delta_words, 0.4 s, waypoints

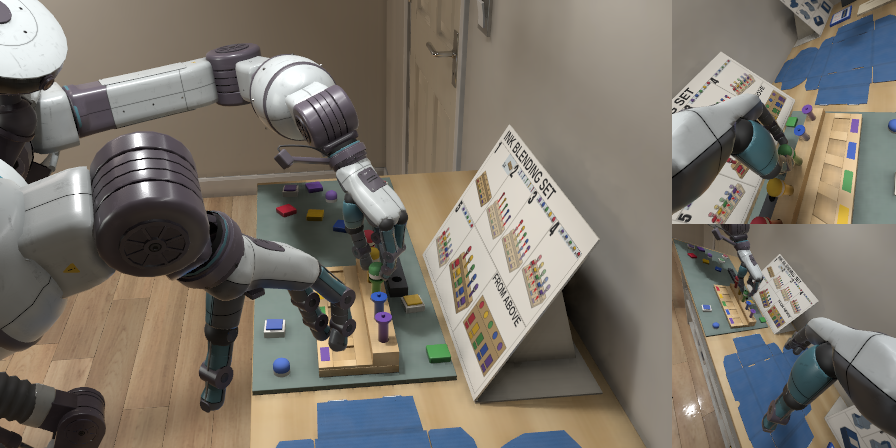R -75 472 596, 0 100 0, 74 0 68, 119, tips 21 -14 152, 30 130 154, 6 130 155. L 48 646 1053, 3 100 0, -73 2 68, 9, tips 21 -37 153, 24 -78 155, 9 -56 79. Base. Camera 763, -1 48 88, 100 3 0

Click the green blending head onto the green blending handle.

R right 0 cw 1t500500500i500500500 L right 2 up 1 near 1 tipaway 2 tipright 2 close 9t501488497i501512497m500501501 B500500500
